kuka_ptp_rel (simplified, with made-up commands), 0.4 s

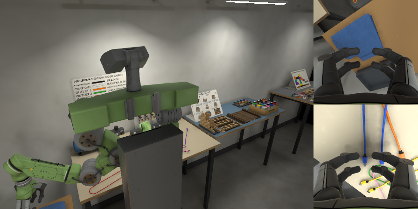R joints 4 -11 31 84 133 131 163, 445 -220 41, 0 0 -100, 83 -56 0, 25, tips 18 -20 131, 18 21 131, -18 20 131, -18 -21 131. L joints 72 -45 91 69 65 -154 -36, 180 500 201, 0 0 -100, -88 48 0, 25, tips 19 21 130, 18 -20 131, -18 -20 130, -18 21 131. Torso joints 840. Base. Camera -668 265 982, 81 -43 -39, -48 -88 -3

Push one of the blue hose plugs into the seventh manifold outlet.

R: PTP_REL {A1 -0.26, A2 0.46, A3 -1.18, A4 -0.34, A5 1.11, A6 -1.74, A7 1.12}
R: GRIP(25.1)
L: GRIP(25.6)
